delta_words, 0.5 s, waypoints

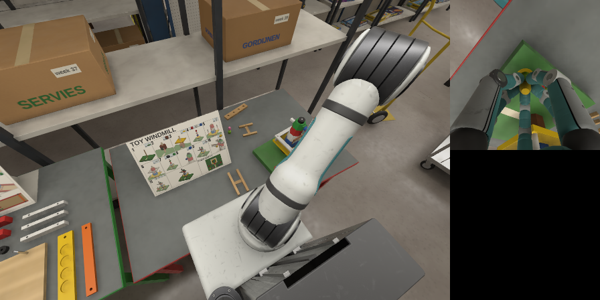R 314 818 403, -6 99 10, -33 -12 94, 17, tips 0 -16 147, 16 -5 146, 10 14 147, -10 14 147, -16 -5 146. Base. Camera 888, 0 83 55, 100 0 0

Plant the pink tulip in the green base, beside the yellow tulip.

R right 0 open 14t500492500i507497500m504505500r497505499l493497500 B500500500
